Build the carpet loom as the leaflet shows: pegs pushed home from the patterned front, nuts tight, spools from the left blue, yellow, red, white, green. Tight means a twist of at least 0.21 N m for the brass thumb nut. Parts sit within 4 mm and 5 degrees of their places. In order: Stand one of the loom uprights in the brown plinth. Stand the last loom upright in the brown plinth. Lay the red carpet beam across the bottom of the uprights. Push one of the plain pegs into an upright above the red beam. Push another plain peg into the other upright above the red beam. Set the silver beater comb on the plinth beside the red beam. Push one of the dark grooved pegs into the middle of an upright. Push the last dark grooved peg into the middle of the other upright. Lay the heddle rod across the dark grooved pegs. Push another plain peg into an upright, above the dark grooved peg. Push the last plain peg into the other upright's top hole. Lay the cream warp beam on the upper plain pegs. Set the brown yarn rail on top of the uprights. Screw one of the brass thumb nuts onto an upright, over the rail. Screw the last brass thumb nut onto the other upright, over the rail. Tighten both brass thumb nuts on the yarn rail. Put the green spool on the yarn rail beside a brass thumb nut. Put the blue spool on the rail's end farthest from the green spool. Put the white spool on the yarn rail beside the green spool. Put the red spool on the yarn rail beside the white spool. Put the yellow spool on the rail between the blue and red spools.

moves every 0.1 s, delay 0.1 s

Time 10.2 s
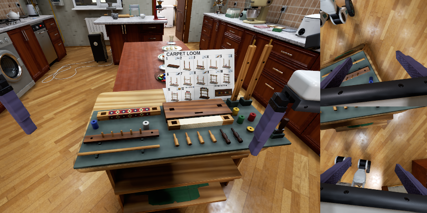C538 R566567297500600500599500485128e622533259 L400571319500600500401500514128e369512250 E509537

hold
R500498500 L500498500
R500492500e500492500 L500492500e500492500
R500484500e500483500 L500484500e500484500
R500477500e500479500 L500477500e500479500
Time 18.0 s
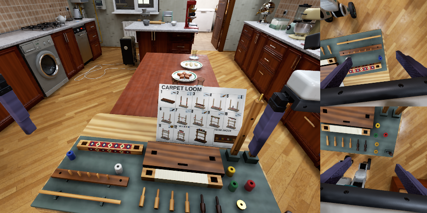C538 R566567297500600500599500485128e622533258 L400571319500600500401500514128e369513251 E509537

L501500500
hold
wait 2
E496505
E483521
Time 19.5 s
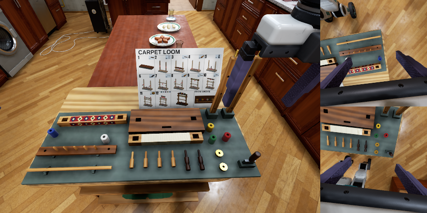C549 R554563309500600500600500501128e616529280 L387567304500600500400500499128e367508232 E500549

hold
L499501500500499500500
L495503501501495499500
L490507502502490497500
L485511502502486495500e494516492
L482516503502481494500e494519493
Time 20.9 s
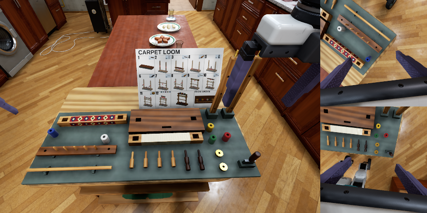C549 R554563309500600500600500501128e616529280 L375598312526596508439523425128e363542232 E500549

L532546530491480494500e514534534
L538540533491483497500e517527538
L541534534492486500500e519519539
L541526534493488503500e521513540
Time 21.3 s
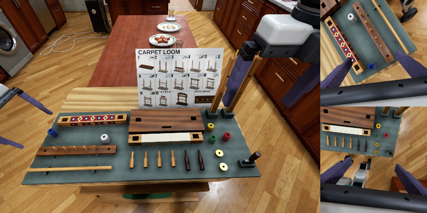C549 R554563309500600500600500501128e616529280 L389619325533594504467516407128e369557247 E500549

L540519533495490504500e522507539
L536513531496492506500e523503535
L530508528498493507500e521498532
L525503525499494507500e519496527
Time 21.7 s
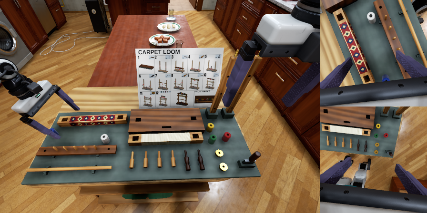C549 R554563309500600500600500501128e616529280 L406628340527596500481505402128e379561266 E500549

L520500521500495507500e517495522
L515499517501496506500e513494517
L510498512501497504500e509495512
L505499506
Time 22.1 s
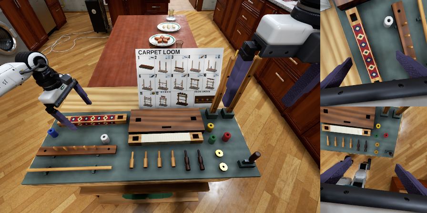C549 R554563309500600500600500501128e616529280 L415629350517599500489502401128e387559276 E500549

L502500502
L500500501
hold
hold
R501510508504500500500e505497494 L503506503500496500472
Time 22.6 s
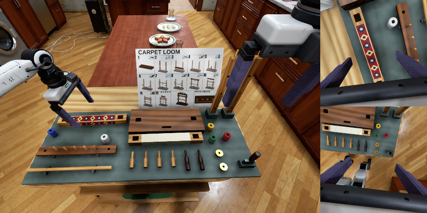C549 R554563309500600500600500501128e616529280 L416628352516599501490502401128e388558278 E500549

R502521517508500500487e511496488 L506512506499493500460
R505532524512500500500e514499484 L507515508499492499460
R507539529514500501471e515508483 L506514508499492499460
R508543530515499501500e514516484 L504512505499493500500
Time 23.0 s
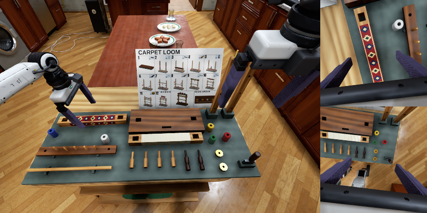C549 R555572315500599511600500501120e619528276 L419633354516599501499501400128e391560280 E500549

R508544529516499500483e512518485 L503508504499495500500
R507544529517500500500 L502504502
R507543529517500501484 L501501501500499500460
R507541530516499501500 L500500500501500500468
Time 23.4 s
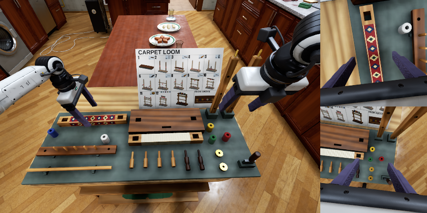C549 R559591328499594534600500502082e624536269 L420636356517599501506500400096e394562282 E500549

R507540532516500501494
R506538535516500500500
R504536536516500500500
R503530533515500501500
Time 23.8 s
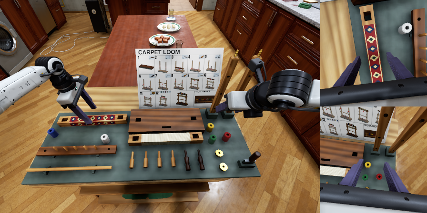C549 R562609342499584555600500502060e626545266 L420636356517599502506501400065e394562281 E500549

R503524528512500501500
R503517520509500500500
R502510514506500500500
R501505507
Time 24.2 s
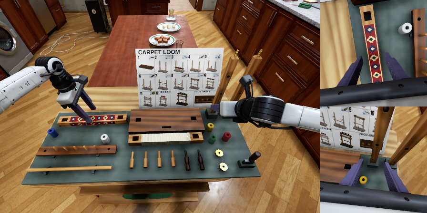C549 R563619354498573569600500503060e624552267 L420637356517599502506501400064e394562281 E500549

R501501502501500500500
R500500500501500500500
hold
hold
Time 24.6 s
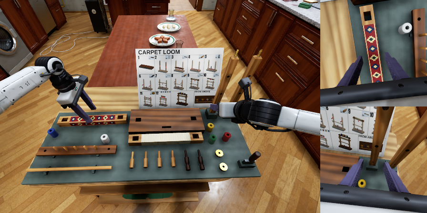C549 R563621356498571571600500503060e624553267 L420637356517599502506501400064e394562281 E500549

R500500513500501500500
R500499526500503500500
R500499530
R501500528
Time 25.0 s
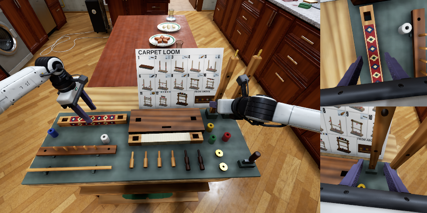C549 R563621362499570571600500501060e621554270 L420636356517599502506501400064e394562281 E500549

R501500522
R500500515
R500500508
hold
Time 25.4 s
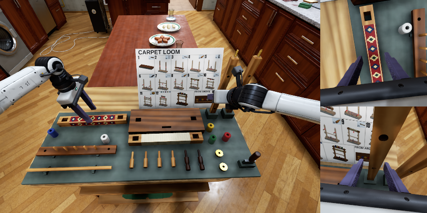C549 R563621372500571571600500500060e617554275 L420637356517599502506501400064e394562281 E500549

hold
R500500500500500500460
R500500500500500500460
R500500500500500500460
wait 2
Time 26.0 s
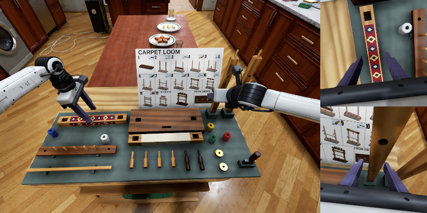C549 R563621373500571571600500500056e617554276 L420637356517599502506501400064e394562281 E500549

R500500500500500500467
hold
hold
hold
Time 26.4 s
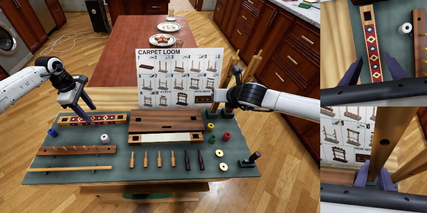C549 R563621373500571571600500500023e617554276 L420637356517599502506501400064e394562281 E500549

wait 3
R500488500
R499476500
R498470500e503484502
R493471499
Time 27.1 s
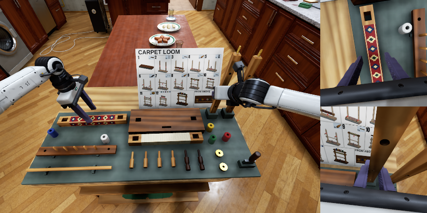C549 R563616372500571571600500500023e617552275 L420637356517599502506500400064e394562281 E500549

R479472497
R465475495500499500500
R456481493
R452488492
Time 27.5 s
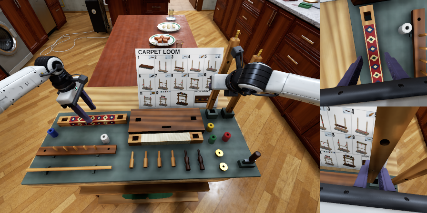C549 R554603371499571571600500501023e615547279 L420636356517599502506500400064e393562281 E500549

R449493492500499500500
R447495493
R446497493
R446499493500499500500
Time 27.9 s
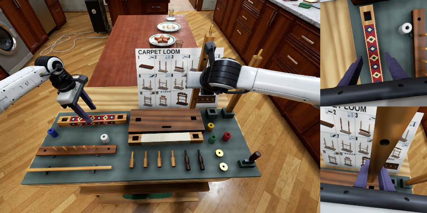C549 R532600368499571571600500502023e602548290 L420636356517599502506500400064e394562281 E500549

R448502492
R449505492
R449506492500499500500
R449506492
